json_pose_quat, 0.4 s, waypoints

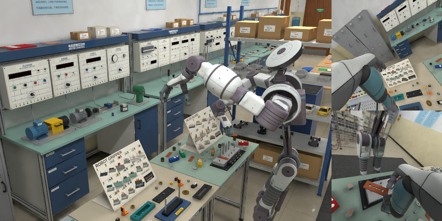R 391 -198 133, -10 -8 -99, -57 82 -1, 11, tips 24 35 134, 26 77 136, 9 56 80. L 530 598 643, 0 0 -100, -100 0 0, 119, tips 21 14 152, 30 -130 154, 6 -130 154. Base. Camera -56 2101 1169, 37 -86 -34, -92 -40 0
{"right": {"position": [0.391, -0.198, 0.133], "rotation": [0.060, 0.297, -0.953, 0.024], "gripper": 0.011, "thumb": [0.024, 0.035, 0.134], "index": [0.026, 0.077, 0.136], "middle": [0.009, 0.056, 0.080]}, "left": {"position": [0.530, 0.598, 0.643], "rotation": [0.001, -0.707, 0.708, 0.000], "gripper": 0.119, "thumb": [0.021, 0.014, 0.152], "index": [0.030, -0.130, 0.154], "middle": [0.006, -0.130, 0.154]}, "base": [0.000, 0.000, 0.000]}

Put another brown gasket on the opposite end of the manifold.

{"right": {"position": [0.389, -0.167, 0.140], "rotation": [0.060, 0.084, -0.995, 0.005], "gripper": 0.000, "thumb": [0.025, 0.048, 0.128], "index": [0.028, 0.065, 0.129], "middle": [0.009, 0.056, 0.079]}, "left": {"position": [0.530, 0.598, 0.644], "rotation": [0.002, -0.707, 0.708, 0.000]}}
